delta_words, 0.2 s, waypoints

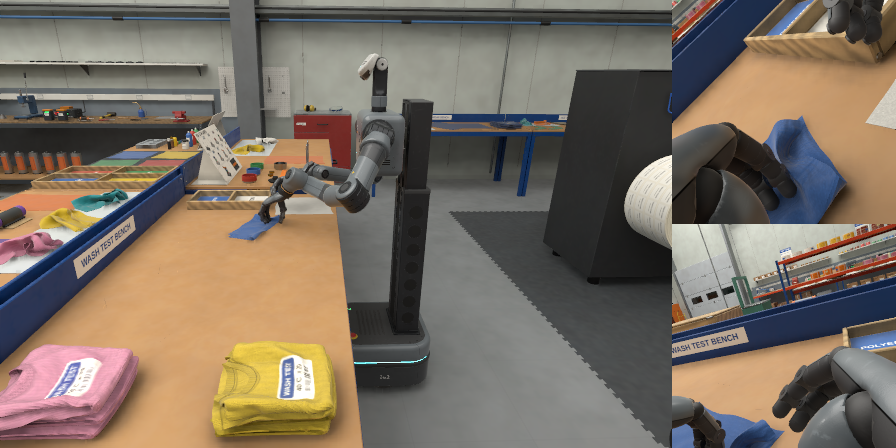R -240 521 1781, -16 55 -82, -98 -17 7, 42, tips 17 17 124, 26 76 125, 6 76 125, -15 76 121. L -256 590 1641, -1 100 0, 97 1 -26, 37, tips 17 -20 123, 26 -73 125, 6 -73 125, -15 -73 121. Base. Camera 606, 0 35 94, 100 -1 0

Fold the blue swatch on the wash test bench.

R left 1 close 1t500500500i500501500m500500500r500500500 L left 2 down 3 tipaway 0 close 7t500497500i500503500m500502500r500504500 B500500500
